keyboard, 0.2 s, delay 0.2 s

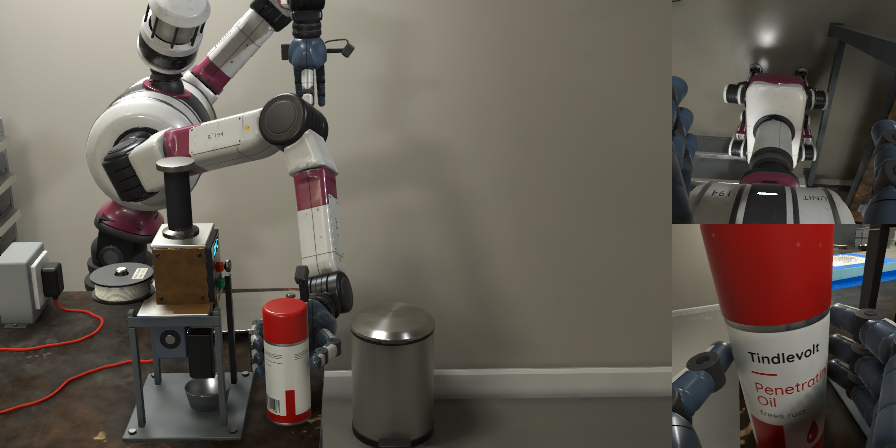R -88 669 1356, -24 0 -97, -97 0 24, 66, tips 0 -46 145, 23 38 147, 0 38 147, -23 38 147. L -67 469 2118, 0 100 0, -2 0 -100, 126, tips 0 76 145, 23 -74 147, 0 -74 147, -23 -74 147. Camera 761, -1 33 95, 100 2 0

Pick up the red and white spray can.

R> x22 thumb 0 25 -6 index 0 -15 -3 middle 0 -15 -3 ring 0 -15 -3
